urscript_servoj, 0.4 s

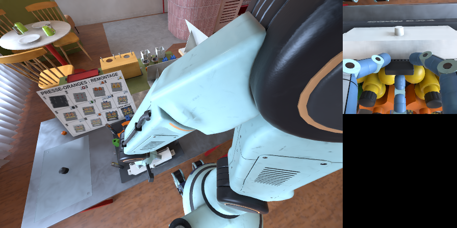R joints -54 5 140 -25 31 16, 187 235 928, 9 -3 -99, 51 86 2, 33, tips 0 -24 146, 21 12 147, -22 12 147. Torso joints 255. Base. Camera 38 183 1489, 49 -21 -85, -38 -92 0
servoj([-0.9358, 0.0932, 2.4361, -0.4440, 0.5333, 0.2748])
rq_move(195)
set_thumb([0.000, -0.024, 0.146])
set_index([0.021, 0.012, 0.147])
set_middle([-0.022, 0.012, 0.147])
set_torso([0.255])
set_base([0.000, 0.000, 0.0000])

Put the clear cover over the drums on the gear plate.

servoj([-0.9445, 0.0538, 2.4200, -0.4081, 0.5857, 0.2409])
rq_move(188)
set_thumb([0.000, -0.027, 0.146])
set_index([0.023, 0.014, 0.147])
set_middle([-0.023, 0.013, 0.147])
